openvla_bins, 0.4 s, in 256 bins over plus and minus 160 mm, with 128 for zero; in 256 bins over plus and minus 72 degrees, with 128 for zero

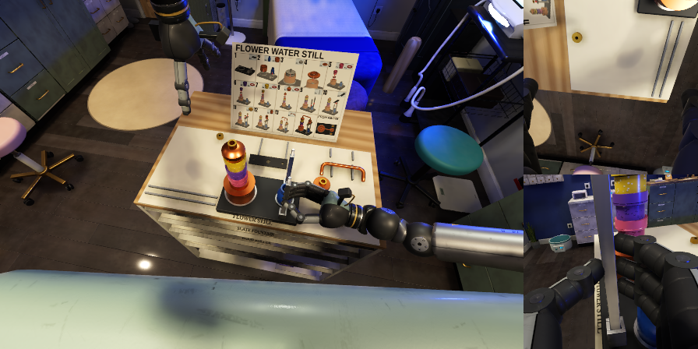R 70 63 566, -96 -24 15, 28 -80 52, 6, tips 0 -14 144, 23 10 147, 0 10 146, -23 10 146. L -153 -212 515, 1 47 88, -19 87 -46, 126, tips 0 75 145, 23 -103 129, 0 -74 147, -23 -101 130. Base. Head 3 58. Camera 1515, 0 -53 -85

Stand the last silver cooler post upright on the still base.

129 131 132 128 128 128 0 128 128 128 128 128 128 128 128 128 128 128 128 128 128 128 128 128 128 255 128 128 128 128 128 128 128 128 128 128 128 128 128 128 128 128 128
